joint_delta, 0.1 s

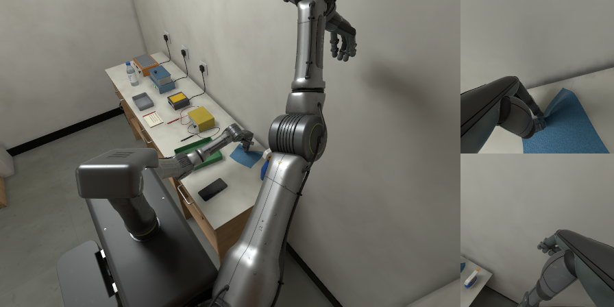R joints 120 -1 36 11 -113 33, 700 122 1627, 0 0 -100, 100 0 0, 114, tips 18 -13 147, 25 124 148, 5 125 149, -15 125 145, -33 123 122. L joints 26 29 72 11 -66 28, 732 517 880, 0 1 -100, -89 -45 0, 0, tips 17 -39 149, 21 -56 148, 7 -52 87, -12 -48 78, -26 -47 69. Torso joints 878. Camera 76 -340 2038, 35 57 -74, 83 -56 -3

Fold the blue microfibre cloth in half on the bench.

R499500503500498500500t500500500 L491525591549432466500t501495499i500500500m500500500r500500499l500500500
